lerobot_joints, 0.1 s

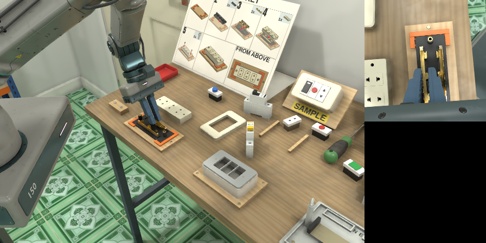R joints -8 58 52 124 -86 65 -15, 378 254 41, 27 -27 -92, -71 -71 0, 9. Torso joints 566. Camera 551 -530 636, -10 79 -61, 99 5 -9
{"j1.pos": -8.1, "j2.pos": 58.1, "j3.pos": 51.8, "j4.pos": 123.7, "j5.pos": -85.9, "j6.pos": 64.7, "j7.pos": -14.7, "grip.pos": 8, "t1.pos": 566.1}

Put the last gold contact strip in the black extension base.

{"j1.pos": -11.4, "j2.pos": 58.7, "j3.pos": 50.0, "j4.pos": 123.0, "j5.pos": -86.5, "j6.pos": 67.4, "j7.pos": -12.4, "grip.pos": 6, "t1.pos": 566.1}
